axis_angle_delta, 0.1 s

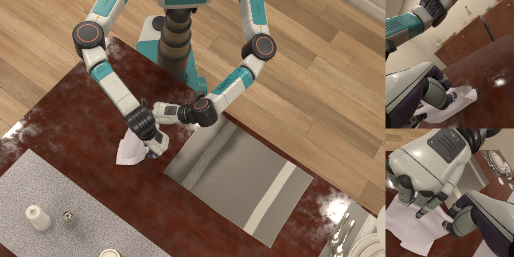R 640 -213 131, -10 -31 -95, 32 89 -33, 0, tips 15 36 122, 21 52 120, 4 49 124, -13 48 120, -28 50 106. L 537 -183 134, -11 -31 -95, 32 89 -33, 1, tips 14 -36 122, 21 -52 120, 4 -51 123, -13 -48 119, -28 -75 108. Camera 1191 -333 1557, -38 18 -91, 17 98 12

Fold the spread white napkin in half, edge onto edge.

right position: -0.5 -0.6 3.1; rotation: 0.91 -0.32 -0.26 5.8; gripper: 0.0; thumb: 0.1 1.2 -0.4; index: 0.0 -0.6 -0.2; middle: 0.1 -0.6 -0.3; ring: 0.0 0.0 0.0
left position: -0.4 -0.4 3.0; rotation: 0.88 -0.40 -0.26 5.7; gripper: 0.0; thumb: 0.1 -1.0 -0.3; index: 0.0 0.5 -0.2; middle: 0.0 0.4 -0.2; ring: 0.0 0.0 0.0; little: 0.0 0.0 0.0
